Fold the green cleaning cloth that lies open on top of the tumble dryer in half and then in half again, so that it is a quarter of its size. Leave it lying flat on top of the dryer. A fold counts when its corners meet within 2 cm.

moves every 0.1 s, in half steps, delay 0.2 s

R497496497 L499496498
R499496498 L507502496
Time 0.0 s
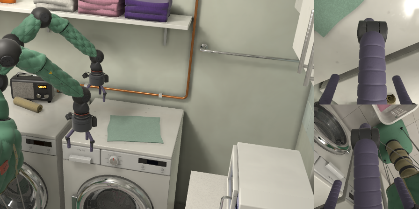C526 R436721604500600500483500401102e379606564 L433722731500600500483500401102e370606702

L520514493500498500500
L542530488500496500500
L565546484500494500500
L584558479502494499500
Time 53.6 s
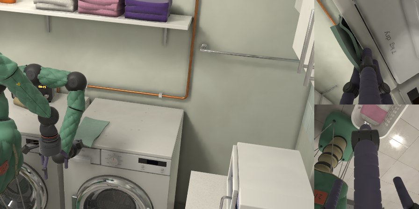C526 R413726564500600500578501438099e365597537 L418764677520529594495596472014e420665649

L501458507478500505500
L500444513470500507506
L501436517460500508500
L501434523455498509500
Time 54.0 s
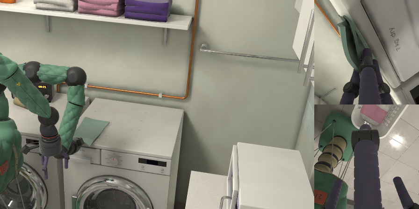C526 R413726564500600500578501438099e365597537 L418760678519535592493594465013e420659650

L503438526451498510500
L504442530449498511500
L504446533449500511500
L505450535451500510500
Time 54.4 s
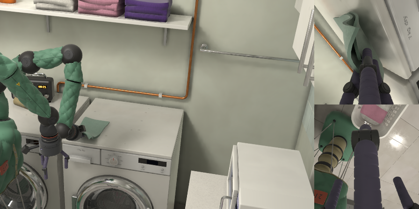C526 R413726564500600501578501438099e365597537 L419750681517557580489582444013e413636660

L506456532455500509500
L505462527464500507500
L503474519475500505500
hold
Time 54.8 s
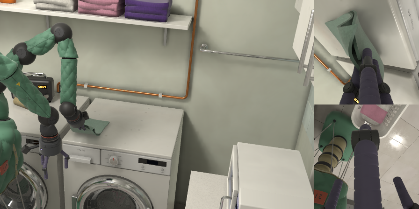C526 R413726564500600500578501438099e365597537 L420743686513577563485564425013e400616675

hold
hold
hold
hold
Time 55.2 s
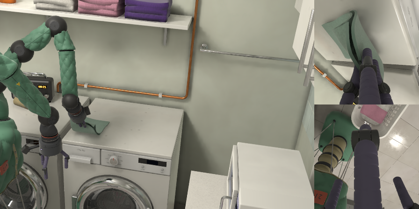C526 R413726564500600500578501438099e365597537 L421741688512582556484558420013e393610680

hold
hold
L496496498
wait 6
Le495504497
hold
Le485508494
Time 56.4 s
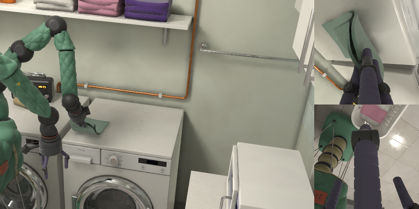C526 R413726564500600500578501438099e365597537 L420741688512582557484558420013e393610680

hold
Le481506495
L497496500496502498500
L498494507488502495500
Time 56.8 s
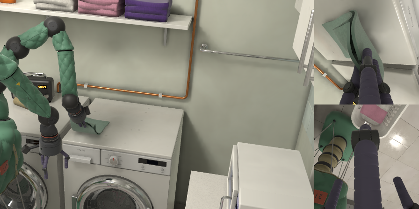C526 R413726564500600500578501438099e365597537 L420741688512581557484558420013e391610679

L499490514478502490500
L501486523470502483500
L502484530464504478500
L501482533459504477500
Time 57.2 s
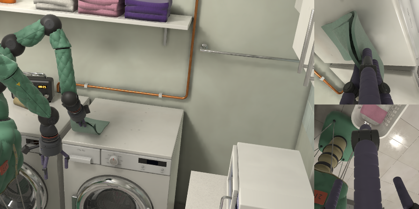C526 R413726564500600500578501438099e365597537 L421740689515585551485553417013e386609681

L503482534459506477500
L504484536459508477500
L504486536459510477500
L505488537458512478500
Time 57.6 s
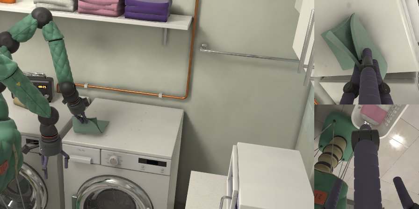C526 R413726564500600500578501438099e365597537 L422738695527591532489536407013e374603689

L502488540459512482500e422514513
L501488548460512492500
L501488554462514501500e443536498
L503488560463514512500e485532520
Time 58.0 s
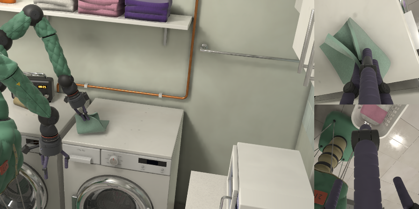C526 R413726564500600500578501438099e365597537 L423737701540591510486516402013e362602695

L508492559465514521500
L509494558470512530500
L511498556473512536500
L509502555475510539500
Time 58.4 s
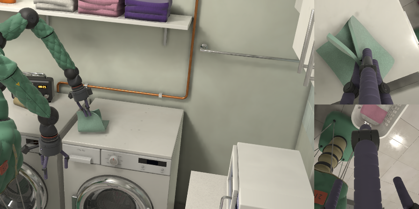C526 R413726564500600500578501438099e365597537 L424736710534593488479496402013e357607696

L510504552475508542500
L509510548475506542500
L509512545477504541500
L507512539480504535500
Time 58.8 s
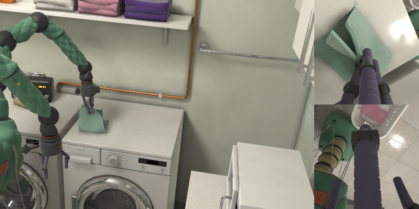C526 R413726564500600500578501438099e365597537 L426737719513595473477477406013e365613704

L504508530482502528500
L501504517489502517500
hold
hold
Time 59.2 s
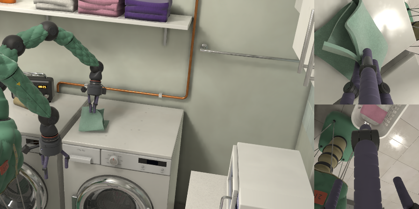C526 R413726564500600500578501438099e365597537 L428739726495593462481462409013e375624711

L499496498
hold
hold
hold
hold
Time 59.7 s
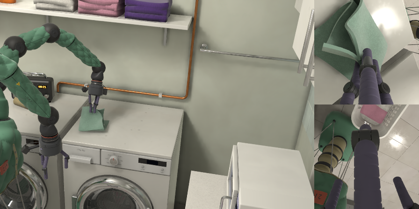C526 R413726564500600500578501438099e365597537 L428739726492592461481460410013e377627712

L500494497
hold
hold
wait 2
L498506504493494501500
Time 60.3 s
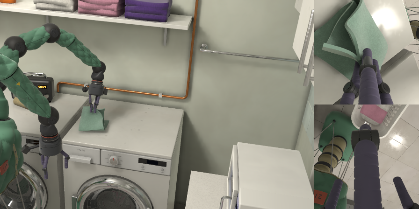C526 R413726564500600500578501438099e365597537 L428739726492592461481460410013e377627712

L501514510487488503500
L504528517477480504500
L506536523471478503500
L505544522467480504500
L504548520466486503533
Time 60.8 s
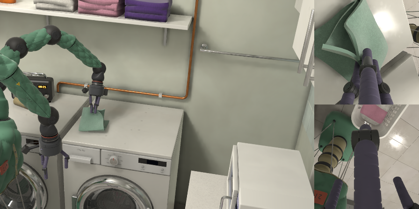C526 R413726564500600500578501438099e365597537 L429741727493589456486455412013e378631714

L502546514469492503500
L499540511473496502500
L500524506482498500500
hold
